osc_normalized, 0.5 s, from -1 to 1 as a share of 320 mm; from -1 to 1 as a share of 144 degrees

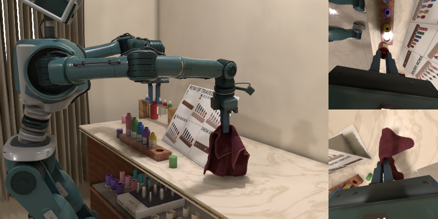R 608 -275 184, 9 15 -98, 2 -99 -15, 5. L 415 3 239, -1 -2 -100, 100 6 -1, 15. Base. Camera 142 -1433 497, 21 96 -20, 98 -21 0

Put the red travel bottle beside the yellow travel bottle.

[0.027, 0.071, -0.392, -0.043, 0.006, 0.003, 1.00, 0.033, -0.013, -0.121, 0.003, 0.008, 0.378, 1.00, 0.000, 0.000, 0.000]
